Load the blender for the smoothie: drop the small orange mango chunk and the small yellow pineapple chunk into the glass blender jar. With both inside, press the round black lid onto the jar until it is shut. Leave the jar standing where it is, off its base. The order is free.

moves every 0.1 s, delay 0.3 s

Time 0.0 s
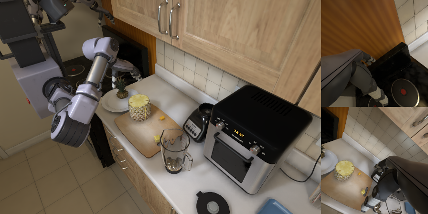C541 R456626445500600500578500562096t515488623i526605624m505606625r484606622l460602603e429609355 L396626640500600500422500438096t515512623i526395624m505394625r484394622l460398603e313573576

hold
B498497501
B492491503
B484481506
B476472510
B469464513
B464458514
B461453515
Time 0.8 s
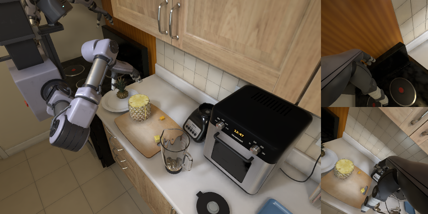C541 R456626439500600500578500563096t515488623i526605624m505606625r484606622l460602603e429609351 L393626634500600500422500437096t515512623i526395624m505394625r484394622l460398603e312573571

B458449517
B458449518
B459451517
B462454515
B465459514
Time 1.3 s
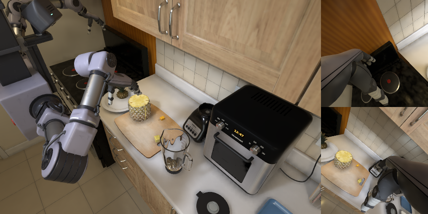C541 R457626414500600500574500567096t515488623i526605624m505606625r484606622l460602603e435609326 L383626605500600500426500433096t515512623i526395624m505394625r484394622l460398603e306573539

B471466512
B479475509
B486483506
hold
hold
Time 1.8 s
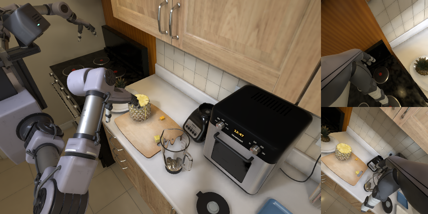C541 R459626391500600500570500571096t515488623i526605624m505606625r484606622l460602603e442609301 L375626578500600500430500429096t515512623i526395624m505394625r484394622l460398603e301573507

hold
hold
hold
hold
hold
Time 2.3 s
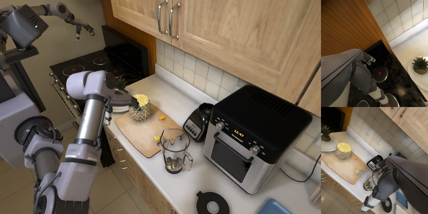C541 R459626389500600500570500572096t515488623i526605624m505606625r484606622l460602603e443609297 L374626575500600500430500428096t515512623i526395624m505394625r484394622l460398603e301573501

R500496500e500496500 L500496500e500496500
R500489500e500489500 L500489500e500489500
R500482500e500482500 L500482500e500482500
R500476500e495473499 L500476500e500478499
R500473500e491468498 L500473500e501477499
R500475500e495472499 L500475500e501478499
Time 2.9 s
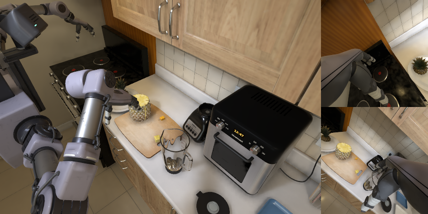C541 R459625389500600500570500572096t515488623i526605624m505606625r484606622l460602603e443607296 L374625575500600500430500428096t515512623i526395624m505394625r484394622l460398603e301571501

R500479501e500479500 L500479500e500479500
R500479501e501480500 L500479500e500479500
R500480500e501480500 L500480500e500479500
R500480500e501481500 L500480500e500480500
R500480500e502482500 L500481500e500479500
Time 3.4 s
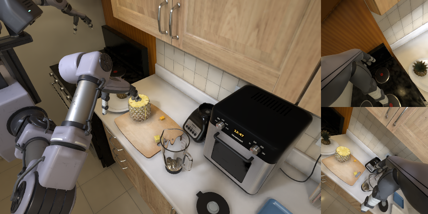C541 R459611389500600500570500572096t515488623i526605624m505606625r484606622l460602603e441592296 L374611575500600500430500428096t515512623i526395624m505394625r484394622l460398603e301560500

R500485500e510491503 L500485500e499480501
hold
hold
hold
hold
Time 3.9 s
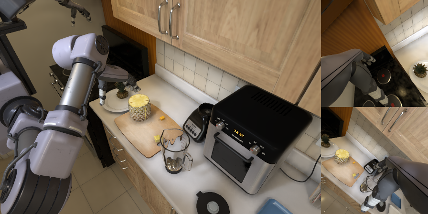C541 R459601389500600500570500571096t515488623i526605624m505606625r484606622l460602603e443583296 L374601575500600500430500428096t515512623i526395624m505394625r484394622l460398603e301549501

hold
L500499500
hold
R500500502501501502500
R499502505503502504500
R498503507504503507500
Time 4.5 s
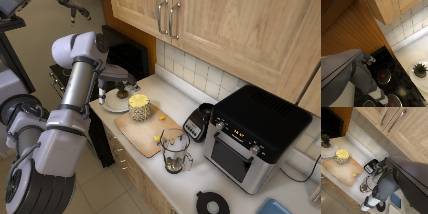C541 R459601389500600500570500572096t515488623i526605624m505606625r484606622l460602603e443584296 L374600575500600500430500428096t515512623i526395624m505394625r484394622l460398603e301548501

R497504510505503509500
R497505512506504512500
R496507515507506515500
R495507517508508517500
R495507519509509520500
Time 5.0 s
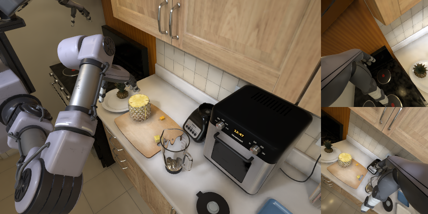C541 R458602393489599507573503568096t515488623i526605624m505606625r484606622l460602603e446585298 L374600575500600500430500428096t515512623i526395624m505394625r484394622l460398603e301548501

R494508521509510523500
R494508521508511526500
R494508522508513529500
R495507523507515532500
R496508523506516535500
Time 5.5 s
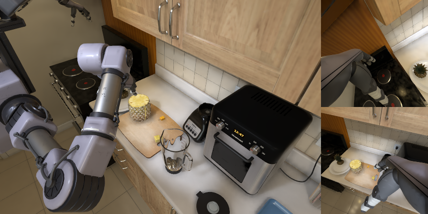C541 R455605402461589524578518560096t515488623i526605624m505606625r484606622l460602603e453593302 L374600575500600500430500428096t515512623i526395624m505394625r484394622l460398603e301548501

R498509523505517538500
R500509524503518542500
R502510522500518544500e505537512
R505513521498519548500e502541514
R507515521496519550500e498546514
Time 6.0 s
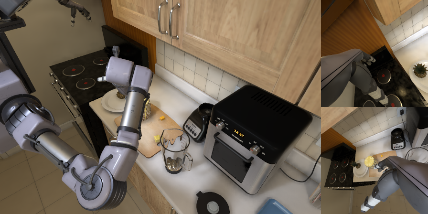C541 R451608417426542553566563542096t515488623i526605624m505606625r484606622l460602603e462611310 L374600575500600500430500428096t515512623i526395624m505394625r484394622l460398603e301548501

R510518519493519553500e493548513
R512518519493518555500e489548512
R514504521499518553500e486542509
R516481522508519545500e490529506
R519463517514520533500
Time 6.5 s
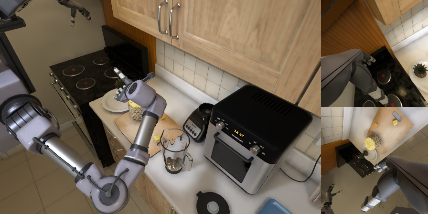C541 R456613428440479577498597525096t515488623i526605624m505606625r484606622l460602603e462634316 L374600575500600500430500428096t515512623i526395624m505394625r484394622l460398603e301548501

R523459511515520530500
R527462506515519531500
R530468501515518531500
R533474496514518533500
R536482491513518534500
